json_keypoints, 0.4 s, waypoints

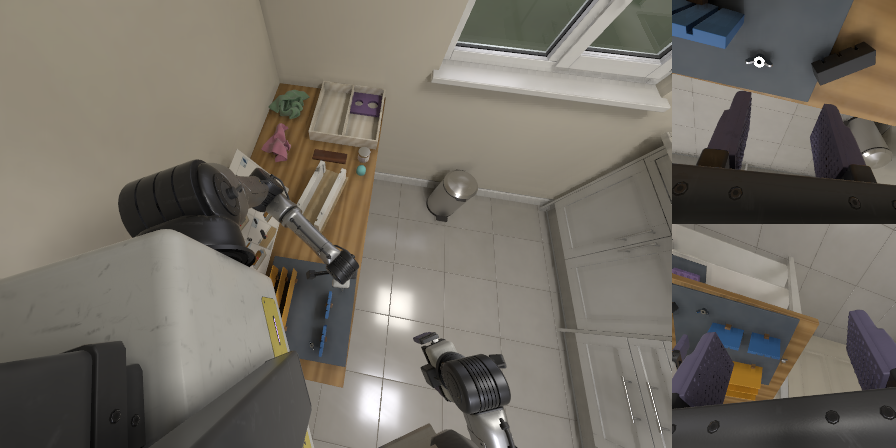R 357 -130 1190, 0 0 -100, 0 -100 0, 94. L 236 156 990, 0 0 -100, 42 91 0, 51. Base. Head 70 69. Camera 179 52 1806, 12 34 -93, 94 -34 0
{"right": {"points": [357.0, -130.2, 1310.3, 356.9, -73.3, 1190.2, 356.9, -187.3, 1190.3]}, "left": {"points": [236.0, 155.3, 1109.5, 251.0, 187.6, 989.6, 221.6, 123.5, 989.4]}, "base": [0.0, 0.0, 0.000], "head": [1.223, 1.201]}

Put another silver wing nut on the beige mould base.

{"right": {"points": [356.9, -130.1, 1310.3, 356.9, -73.1, 1190.3, 356.9, -187.1, 1190.3]}, "left": {"points": [230.9, 123.2, 1047.3, 247.3, 154.8, 927.5, 215.1, 92.1, 927.2]}, "base": [0.0, -0.1, 0.000]}
